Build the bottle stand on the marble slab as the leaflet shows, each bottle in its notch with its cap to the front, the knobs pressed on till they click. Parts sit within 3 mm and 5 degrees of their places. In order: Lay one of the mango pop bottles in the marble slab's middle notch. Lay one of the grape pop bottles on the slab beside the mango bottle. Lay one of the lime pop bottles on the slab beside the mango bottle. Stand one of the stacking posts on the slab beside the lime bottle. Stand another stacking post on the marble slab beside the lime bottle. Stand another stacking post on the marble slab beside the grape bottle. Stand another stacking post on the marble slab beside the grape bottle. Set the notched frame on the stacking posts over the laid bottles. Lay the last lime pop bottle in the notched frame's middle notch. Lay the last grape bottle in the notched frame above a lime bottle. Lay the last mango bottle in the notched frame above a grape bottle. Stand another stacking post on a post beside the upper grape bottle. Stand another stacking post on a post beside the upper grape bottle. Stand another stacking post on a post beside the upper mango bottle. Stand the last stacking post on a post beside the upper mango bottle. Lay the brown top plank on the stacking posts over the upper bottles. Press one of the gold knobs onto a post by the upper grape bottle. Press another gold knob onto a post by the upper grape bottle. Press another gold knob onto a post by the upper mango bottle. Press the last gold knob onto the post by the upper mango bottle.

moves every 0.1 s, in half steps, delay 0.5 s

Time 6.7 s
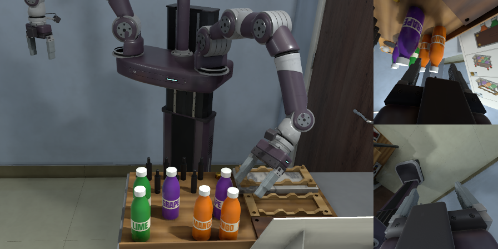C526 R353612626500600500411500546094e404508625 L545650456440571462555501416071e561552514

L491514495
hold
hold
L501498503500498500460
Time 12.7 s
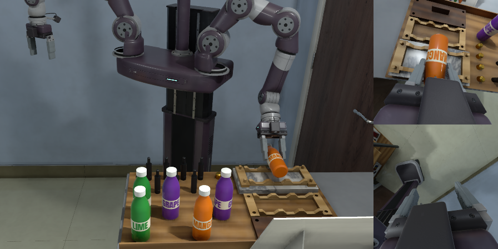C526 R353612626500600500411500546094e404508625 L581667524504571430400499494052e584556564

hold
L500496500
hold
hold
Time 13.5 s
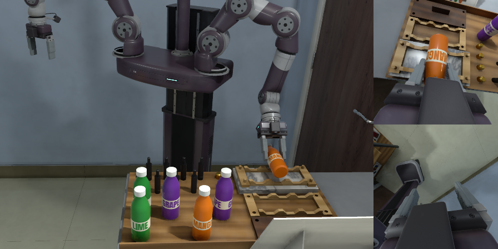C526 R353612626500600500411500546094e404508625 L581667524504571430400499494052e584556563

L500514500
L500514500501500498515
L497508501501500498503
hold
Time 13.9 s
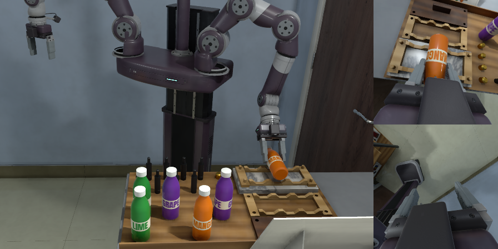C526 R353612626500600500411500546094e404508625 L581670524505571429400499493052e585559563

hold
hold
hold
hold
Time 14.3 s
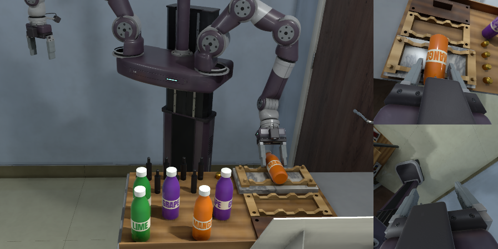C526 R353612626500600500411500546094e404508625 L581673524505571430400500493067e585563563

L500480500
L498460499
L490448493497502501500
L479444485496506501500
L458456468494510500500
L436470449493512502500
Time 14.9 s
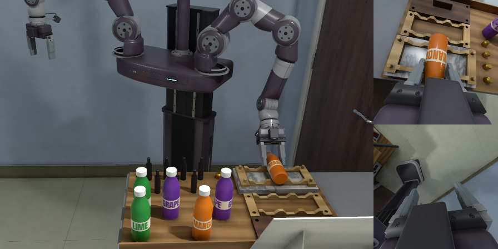C526 R353612626500600500411500546094e404508625 L581673524505571430400500493055e585563563

L424476441491512501500
L418478439491512501516
L418476439491514501500
L418474439489514501500
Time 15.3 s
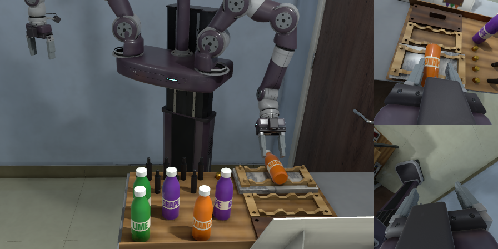C526 R353612626500600500411500546094e404508625 L579663522504570429400500495055e582553562

L418476439489514503500
L420476442491514503500
L426478448491512501500
L436482455493510502500
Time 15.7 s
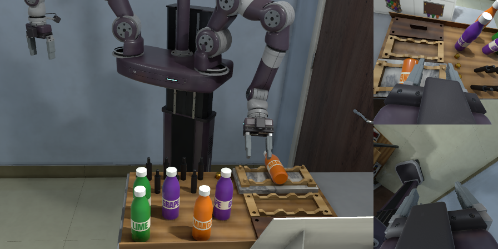C526 R353612626500600500411500546094e404508625 L562657509497566425400500504070e573550549

L454486467496508501500
L471490478496506501500
L487494490
hold
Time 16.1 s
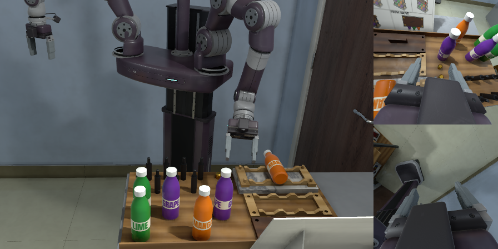C526 R353612626500600500411500546094e404508625 L545652496489561422401499514071e558547536

L502498501
hold
hold
hold
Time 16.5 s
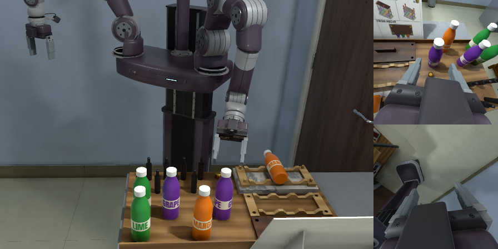C526 R353612626500600500411500546094e404508625 L536649489485558420402500519071e547546531

L498516487
L494534471
L492548458501500498500
L492556451
L491556453
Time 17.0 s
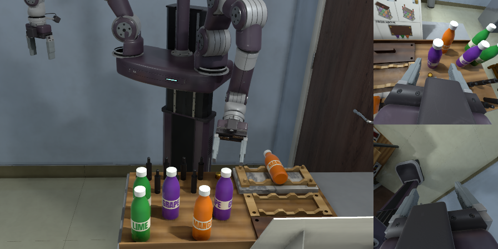C526 R353612626500600500411500546094e404508625 L536649489484558420402500519071e547546531

L492550458
L494538467
L494526477
L497512491
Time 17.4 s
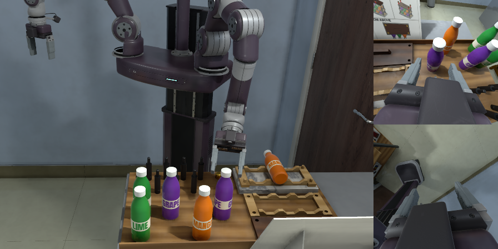C526 R353612626500600500411500546094e404508625 L534658482485558420402500519071e545553526

hold
hold
L501500503500500500460
L502500501500500500460
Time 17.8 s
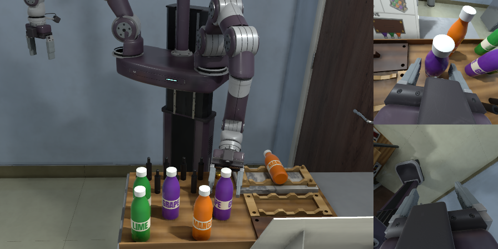C526 R353612626500600500411500546094e404508625 L533668473485558420402500519071e542564520

L502498501500500500460
hold
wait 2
L502500501500500500460
L502500501500500500490
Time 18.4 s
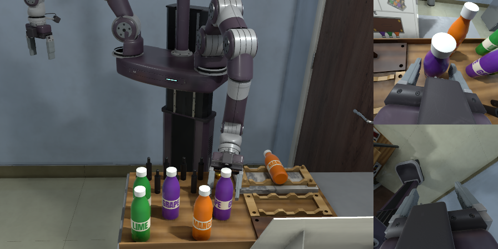C526 R353612626500600500411500546094e404508625 L532669472485558420402501519071e541565519

L502500501500500500490
L502500501500500500490
hold
hold
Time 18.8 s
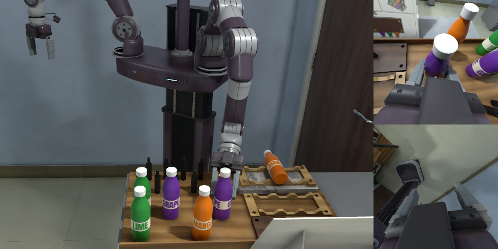C526 R353612626500600500411500546094e404508625 L532669472485558420402500519051e541565519

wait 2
L499480502
L499462502
L502462501
L502474501
L502486501
L500494500
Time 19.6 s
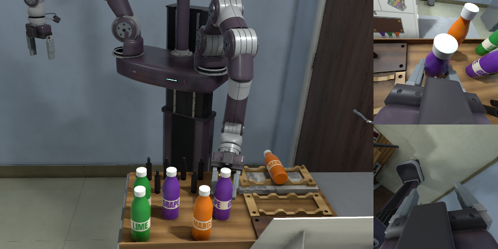C526 R353612626500600500411500546094e404508625 L532669472485559420402500519051e541565519

hold
hold
L507496511503492509500
L516494524508480521500
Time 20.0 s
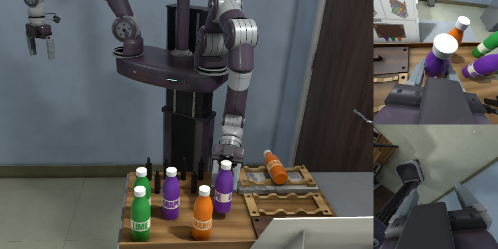C526 R353612626500600500411500546094e404508625 L532662472485559420402500519051e541559521

L523494534512466535500
L529494542515456547500
L533492548516452551500
L533494548517448552500
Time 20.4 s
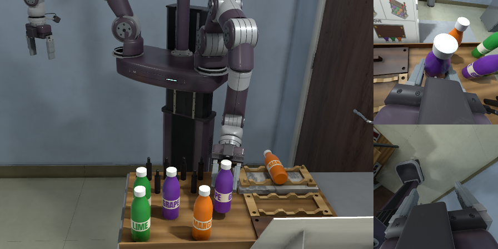C526 R353612626500600500411500546094e404508625 L532662472485559420402500519051e541558521

L533494548516446551500
L531494547513446552500
L531494547511444552500
L533494548512444550500
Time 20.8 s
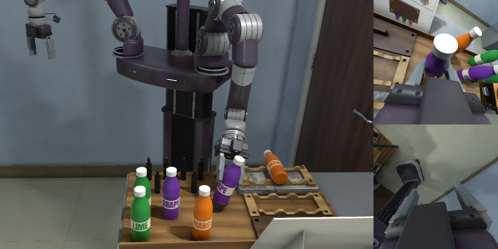C526 R353612626500600500411500546094e404508625 L538661480489563423405470489051e544555523

L531494547510442547500
L531494547510440547500
L531494547508440549500
L530492545507440546500
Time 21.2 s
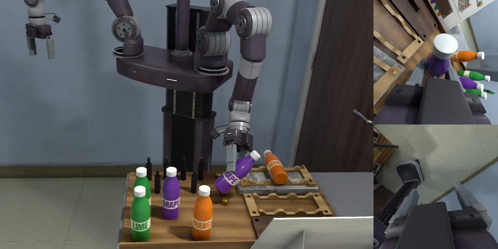C526 R353612626500600500411500546094e404508625 L545660491494568427437441450051e550551526

L530492545505438544500
L530494545503438545500
L530494545501438544500
L530496545501438542500
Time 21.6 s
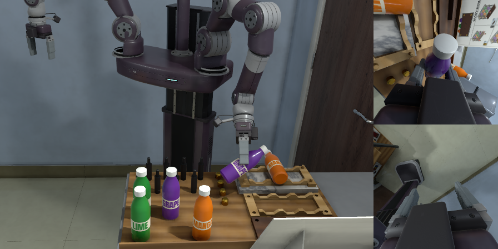C526 R353612626500600500411500546094e404508625 L551659501500573432490432427051e557548531

L529498542500436542500
L524504537500436542500
L520514531499438544500
L515522526499442544500
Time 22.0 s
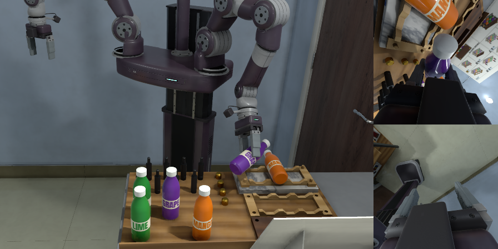C526 R353612626500600500411500546094e404508625 L557657510505576435540439432051e564545536

L509528518500448540500
L505532510500458534500
L501532504500474521500
L499528502500490508500
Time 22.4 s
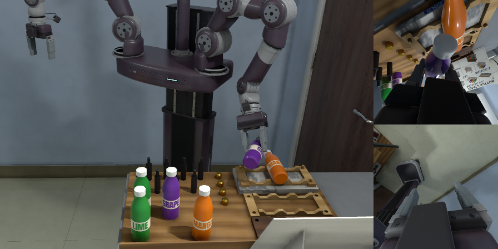C526 R353612626500600500411500546094e404508625 L564658520511579440588464469051e571545542

L497514501499498502500
hold
hold
hold
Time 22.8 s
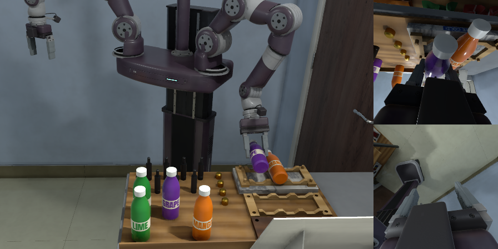C526 R353612626500600500411500546094e404508625 L565665523510582443599491504051e577550543

L500508500
L500520500
L500520500
L500516500
L500516500
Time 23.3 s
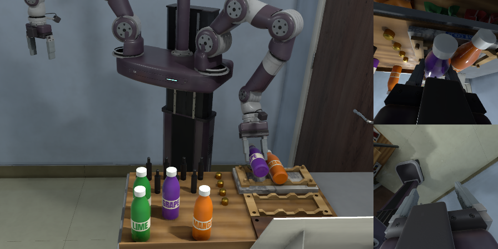C526 R353612626500600500411500546094e404508625 L565668523509582443600493506051e578555542

L500514500500498500514
L499508502499498502504
L499500502
L502500501500500500500
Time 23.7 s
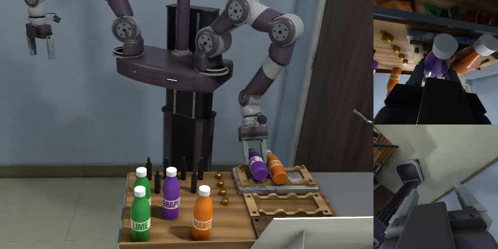C526 R353612626500600500411500546094e404508625 L565671523509582443600493506051e579559542

hold
hold
hold
hold
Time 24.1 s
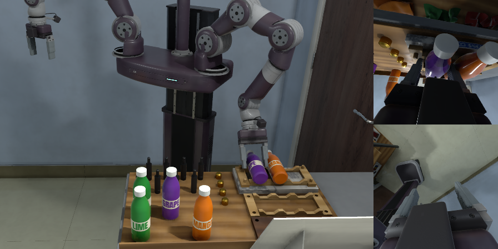C526 R353612626500600500411500546094e404508625 L565675523509582443600493507063e579562541

hold
L500478500
L500456500501504498500
L496444501508518488500
L490440499514536475500
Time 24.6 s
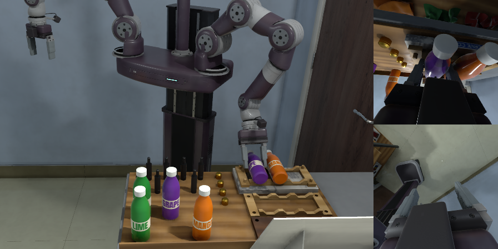C526 R353612626500600500411500546094e404508625 L565675523509582443600493507055e580562541

L475450494518550468500
L461464490523556467500
L448478484522560469500
L441490482521564473500
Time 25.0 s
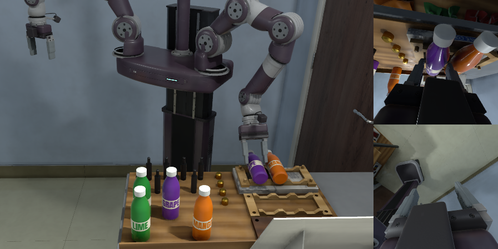C526 R353612626500600500411500546094e404508625 L565669523509582444600491503055e579557542

L437494480518564474500
L435494480517564474500
L433496479512566474500
L431494479510566474500
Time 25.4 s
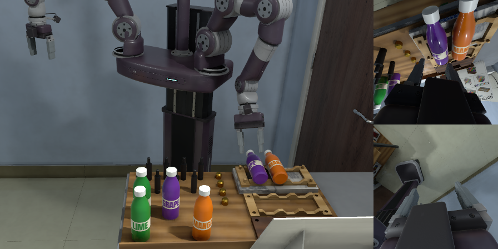C526 R353612626500600500411500546094e404508625 L559659521510588453588471464055e566541537

L430494476508566475500
L427494473506566475500
L425494472502566473500
L423492472498566474516
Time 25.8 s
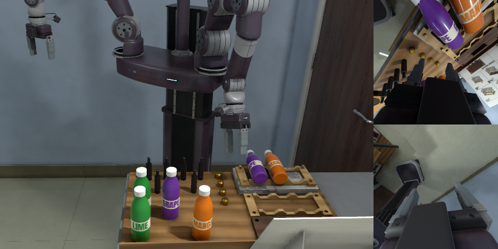C526 R353612626500600500411500546094e404508625 L545658517507592462552464423055e547536529

L422490469494566473500
L418490466490564472500
L418490468486562471500
L415488465483562467500
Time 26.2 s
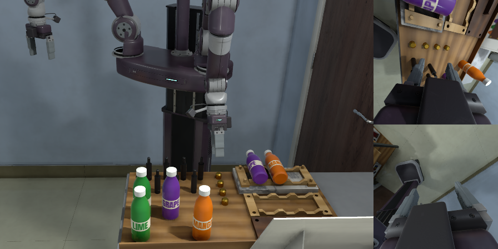C526 R353612626500600500411500546094e404508625 L529656511508593463499463407055e526533526

L413488463479560466500
L413488463475556465500
L413486463472552462500
L413486463471548459500
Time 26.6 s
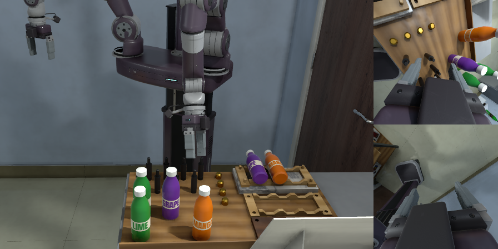C526 R353612626500600500411500546094e404508625 L511655504508589454447465423071e507533528

L420486467472538462500
L434488471474530469500
L452490479480520477500
L471492485486512485500
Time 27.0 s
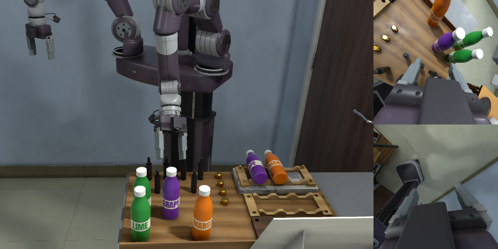C526 R352612626500600500411500546094e404508625 L491652496507578437412476460071e490537532

L490496493492506491500
R504498501
L502498501
hold
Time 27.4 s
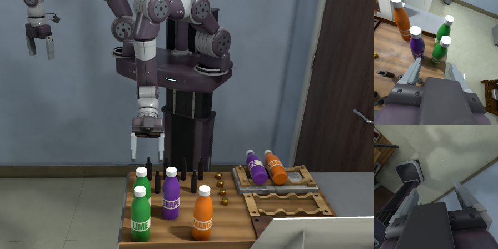C526 R352612626500600500411500546094e404508625 L474650488507562422401497489071e476544537

hold
hold
hold
L506498502
hold
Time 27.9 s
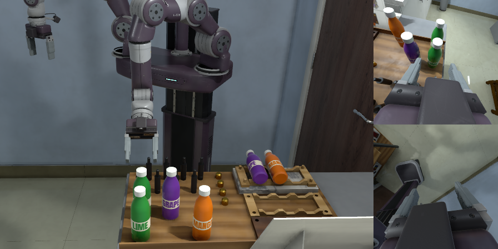C526 R352612626500600500411500546094e404508625 L472649487507558419400502493071e472546539

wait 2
L505516485
L506534468499500502500
L505548456
L505556449
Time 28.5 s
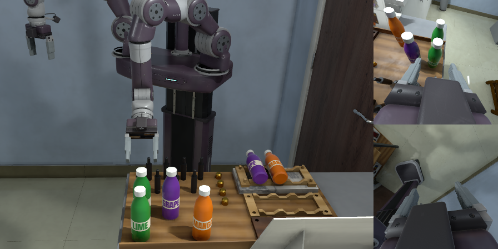C526 R352612626500600500411500546094e404508625 L472649487507558419400502493071e473546539

L507556450
L505550456
L504538466
L505526476
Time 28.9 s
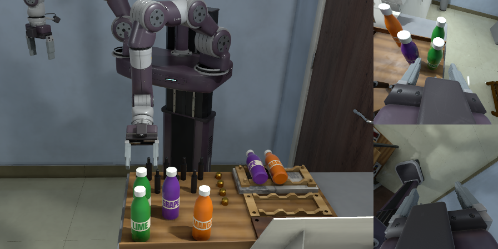C526 R352612626500600500411500546094e404508625 L472655482507558419400502493071e473550535

L504512489
hold
hold
L504498501500502500460
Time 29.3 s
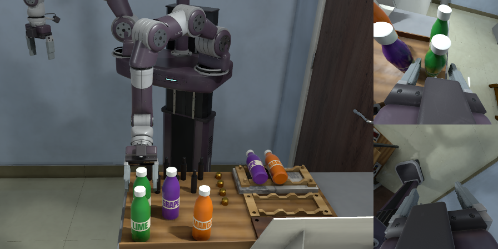C526 R352612626500600500411500546094e404508625 L473667472507558419400502492071e475563527

L504500501500502500460
L502500501500500500460
L502500501500500500490
L502500501502500501490
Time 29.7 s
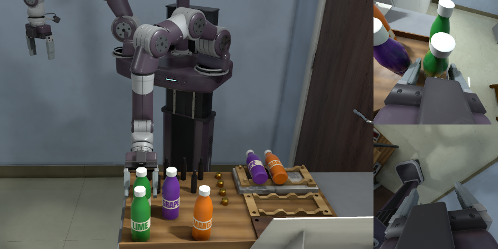C526 R352612626500600500411500546094e404508625 L473669469507558419400501493071e476566525

L502500501502500501490
hold
hold
hold
hold
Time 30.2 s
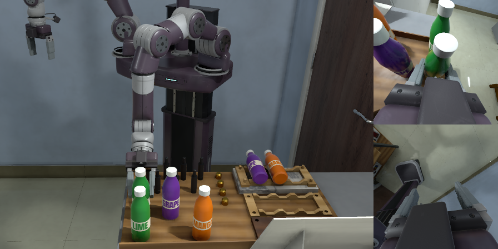C526 R352612626500600500411500546094e404508625 L473669469506557418400501493052e476567525

L504480501
L504462501
L503462499
L502472501
hold
L502494501
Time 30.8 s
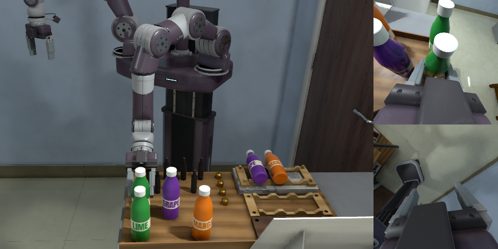C526 R352612626500600500411500546094e404508625 L473669469506558419400501493052e476566525

hold
hold
L506476502501494504500
L507450504503486509500
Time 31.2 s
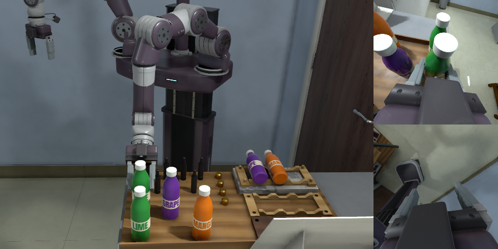C526 R352612626500600500411500546094e404508625 L473663469506559419400501494052e477560526

L516422509509476518500
L527402515515466526500
L545398522519456533500
L562410530522448538500
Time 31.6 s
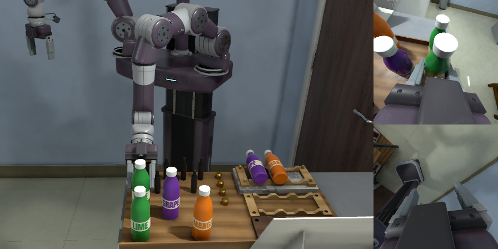C526 R352612626500600500411500546094e404508625 L473662469506558419400501494052e477559526

L577432536525444541500
L588456542525442539500
L600480548526442537500
L607500552527444536500
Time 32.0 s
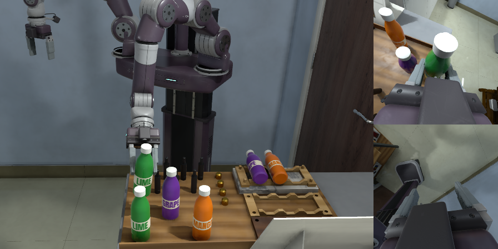C526 R352612626500600500411500546094e404508625 L476647471512565425403490476052e482542530

L611514553524448531500
L611524553523450526500
L611528553521450526500
L611530553519450527500
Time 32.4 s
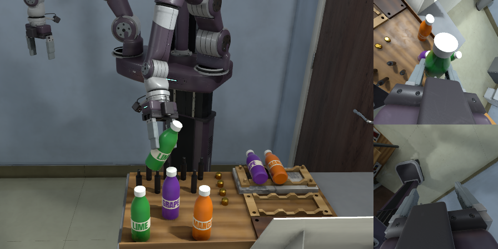C526 R352612626500600500411500546094e404508625 L491632479517581444428472437052e498521536

L609530555514448528500
L607530554513446527500
L607528552510444528500
L606528550505440531500
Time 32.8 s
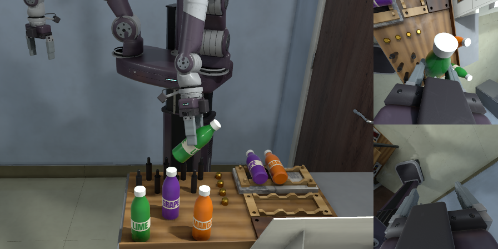C526 R352612626500600500411500546094e404508625 L514634490513594467466473410052e514516536

L605526547499436531500
L605526545496434528500
L604524543492434527500
L601522540488432526500
